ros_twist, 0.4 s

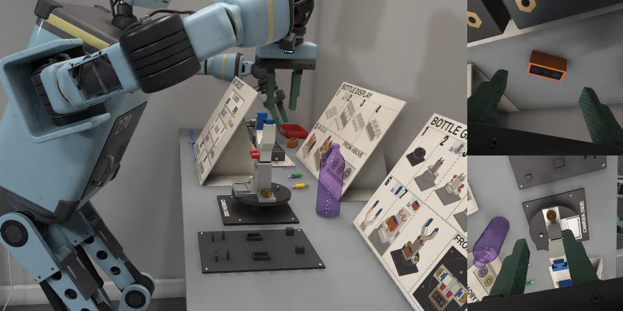R 498 -218 284, -2 8 -100, -98 -21 0, 36. L 525 539 94, 43 -15 -89, 32 95 -1, 78. Base. Camera 474 -1100 425, -8 96 -28, 100 9 3

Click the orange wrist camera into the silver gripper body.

right_twist: {linear: {x: 0.000, y: 0.000, z: 0.000}, angular: {x: 0.00, y: 0.00, z: 0.00}}
right_gripper: {position: 0.036}
left_twist: {linear: {x: 0.019, y: -0.003, z: -0.032}, angular: {x: 0.00, y: 0.00, z: 0.01}}
left_gripper: {position: 0.078}
cmd_vel: {linear: {x: 0.000, y: 0.000}, angular: {z: 0.000}}
